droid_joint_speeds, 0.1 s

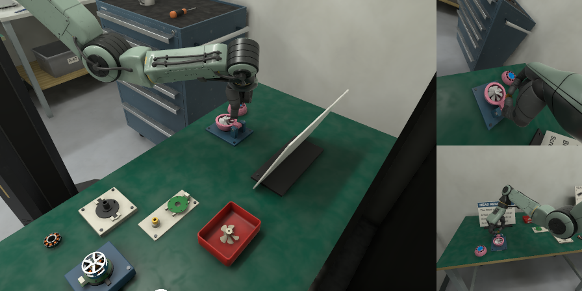R joints 6 36 66 38 -103 -88, 672 54 80, 1 0 -100, 0 100 0, 2, tips 22 40 128, 24 68 131, 8 54 76, -14 52 68. Torso joints 663. Base. Camera 711 -661 569, -9 75 -66, 99 13 1

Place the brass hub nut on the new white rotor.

[-0.11, -0.08, 0.05, 0.02, -0.20, -0.33, 1.00, 0.000, 0.000, 0.000, 0.000, 0.000, 0.000, 0.000, 0.000, 0.000, 0.000, 0.000, 0.000, 0.000, 0.000, 0.000, 0.00]
